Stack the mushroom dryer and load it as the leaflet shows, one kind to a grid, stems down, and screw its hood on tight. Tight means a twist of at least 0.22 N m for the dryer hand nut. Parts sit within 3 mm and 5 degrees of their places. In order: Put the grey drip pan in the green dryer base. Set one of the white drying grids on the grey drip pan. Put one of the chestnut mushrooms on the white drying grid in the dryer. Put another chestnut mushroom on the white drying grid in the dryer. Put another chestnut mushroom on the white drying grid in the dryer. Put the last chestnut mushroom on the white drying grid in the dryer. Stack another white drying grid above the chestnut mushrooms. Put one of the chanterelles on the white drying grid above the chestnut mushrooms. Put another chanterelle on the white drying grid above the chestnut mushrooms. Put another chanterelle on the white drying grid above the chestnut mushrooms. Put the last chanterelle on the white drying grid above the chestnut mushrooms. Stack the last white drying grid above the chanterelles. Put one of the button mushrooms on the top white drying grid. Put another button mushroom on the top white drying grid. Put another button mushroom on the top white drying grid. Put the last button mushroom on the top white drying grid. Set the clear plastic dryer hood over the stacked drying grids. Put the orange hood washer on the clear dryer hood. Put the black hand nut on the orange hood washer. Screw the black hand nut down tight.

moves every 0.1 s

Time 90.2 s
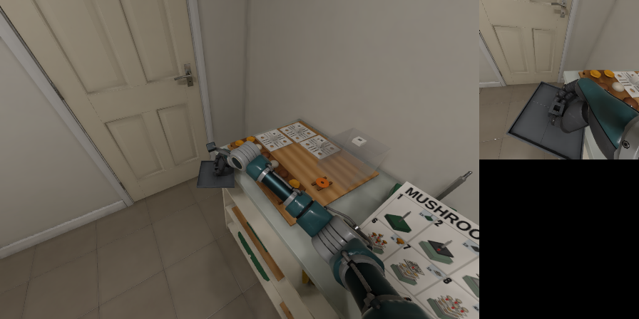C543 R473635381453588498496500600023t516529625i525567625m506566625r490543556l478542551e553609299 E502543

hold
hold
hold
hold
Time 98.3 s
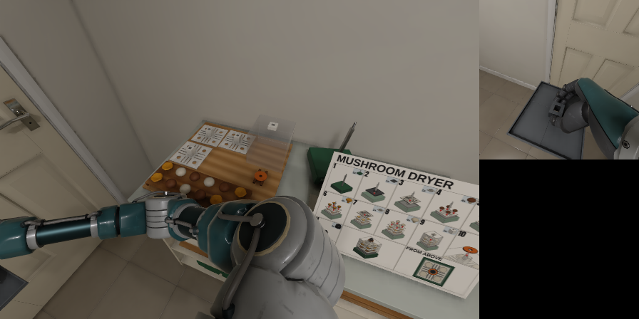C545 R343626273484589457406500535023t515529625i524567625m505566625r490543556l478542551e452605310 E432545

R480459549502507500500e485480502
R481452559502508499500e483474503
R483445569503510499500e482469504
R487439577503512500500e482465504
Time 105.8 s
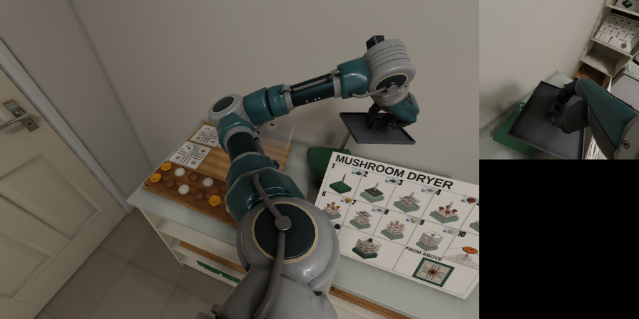C545 R592573364507591540600496493023t515529624i524567625m507567626r490543556l478542551e490565354 E432545

R503499498
hold
hold
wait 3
R499500499
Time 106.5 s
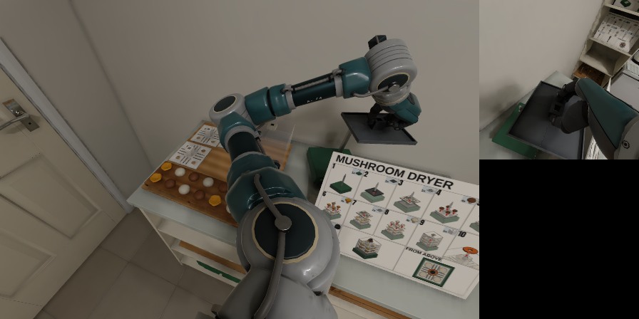C545 R592573364507591540600496493023t515529624i524567625m507567626r490543556l478542551e491565354 E432545

hold
hold
hold
R499499490
R499499482
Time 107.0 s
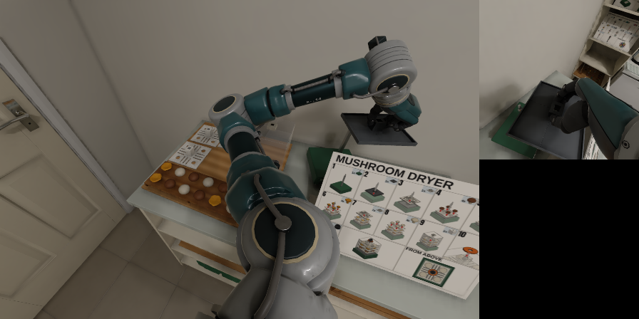C545 R592573362507591540600496493023t515529624i524567625m507567626r490543556l478542551e491565354 E432545

R499499477e504502501
R499499478t503519494m499489496
R499500485
hold
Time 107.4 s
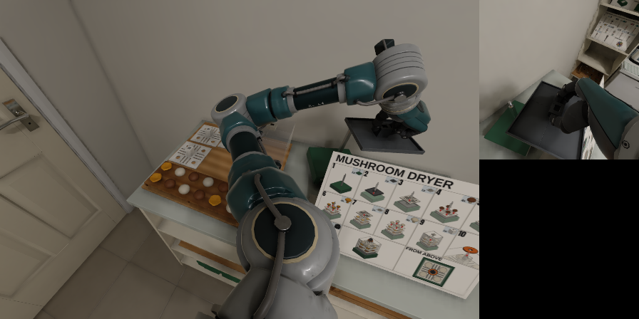C545 R591573356507591540600495493023t516529624i524567625m506566625r490543556l478542551e492565354 E432545

hold
R500499499
R500499500
R501501504
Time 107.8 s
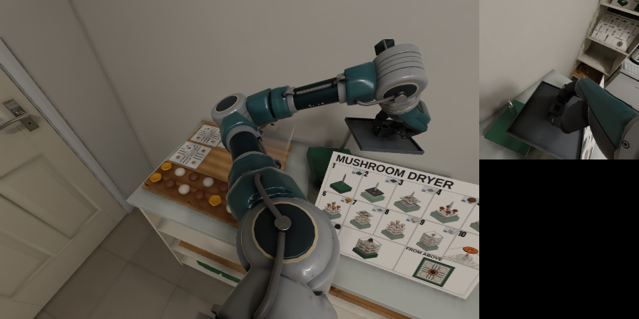C545 R591573356507591540600496493023t516529624i524567625m506566625r490543556l478542551e492565354 E432545

R501503512
R503506524501499500500
R504509535t501520494i499491498m500490496
R504511542501499501500
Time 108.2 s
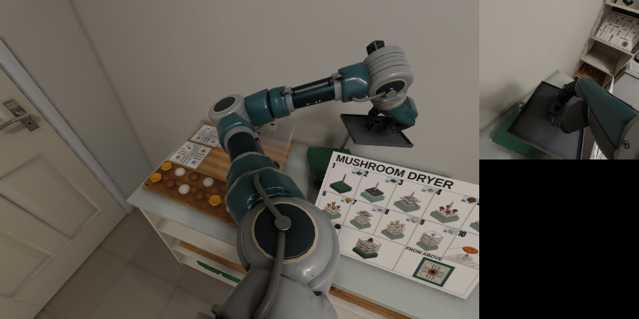C545 R593576367506591541600496494023t516529624i524567625m506566625r490543556l478542551e490566354 E432545

R504511545
R504511544501499500500
R504511542501499500500
R503510531
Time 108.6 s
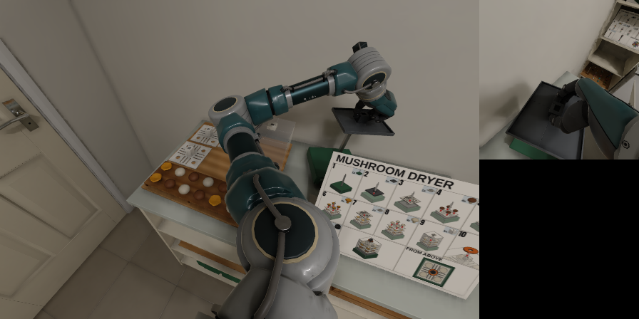C545 R594581385505591541600497495023t516529624i524567625m507566625r490543556l478542551e490566354 E432545

R503509519
R502509507
R500511501
R500512499t500519494
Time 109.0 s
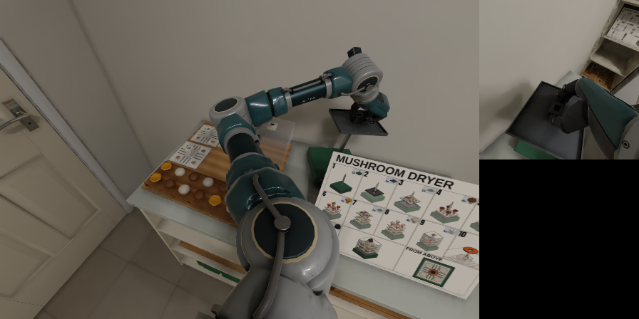C545 R595585389505591542600497495023t516529624i524567625m507566625r490543556l478542551e490566354 E432545

R500512499500499500500
R500512498
R500514498e500507499
R500517498
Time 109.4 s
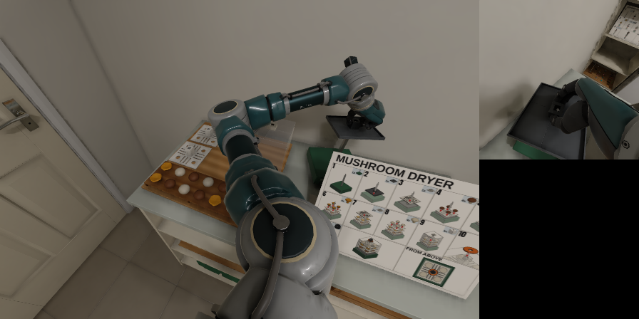C545 R595591389504591542600497496023t515528624i524566625m506566625r490543556l478542551e489568353 E432545

R500523499
R501530499
R501535500
R501539500
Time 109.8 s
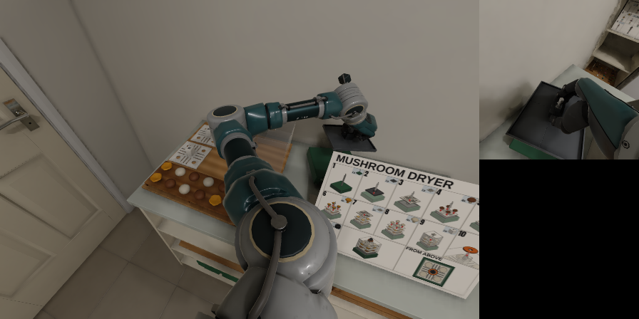C545 R595604389504591542600497495023t515528624i524566625m506566625r490543556l478542551e488571353 E432545

R501539500
R500539500
R500539500
R500539500
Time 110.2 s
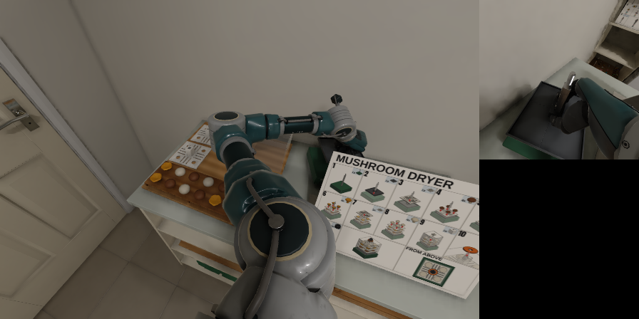C545 R595620389504591542600497495023t515528624i524566625m506566625r490543556l478542551e487574352 E432545

R500537500
R501532500
R501526500
R501517500
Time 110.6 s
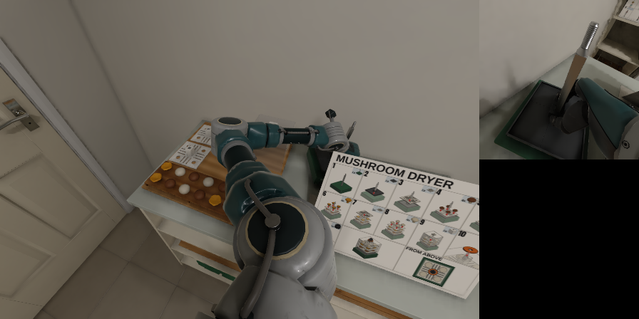C545 R595631389504591542600497495023t515528624i524566625m506565625r490543556l478542551e488578351 E432545

R500511500
hold
R500503500
hold
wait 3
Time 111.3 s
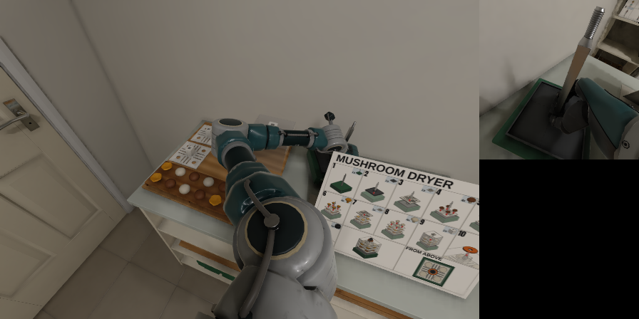C545 R595633389505591542600497495023t515528624i524566625m506565625r490543556l478542551e488579351 E432545

R500503501500501500500
Rt501516496i499495499m499494498
R500502501500501501500t500505499i500498500m500498500
Rt500499500i500501500m500501500
